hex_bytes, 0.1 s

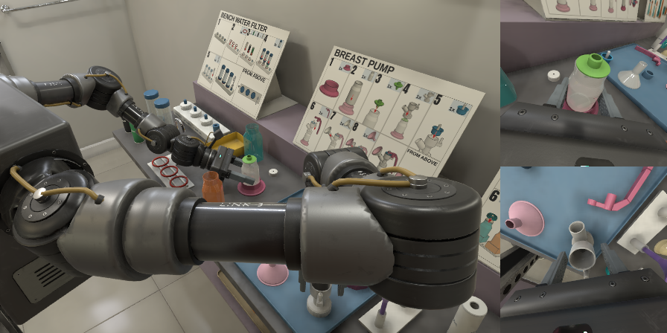R 106 635 449, 0 100 0, 99 0 -17, 63. L -34 660 863, 92 37 -14, -15 1 -99, 51. Base. Camera 710, -3 59 81, 100 6 0

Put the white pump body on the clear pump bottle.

8047FB800800800800B9B800800800800800800A2E800800800
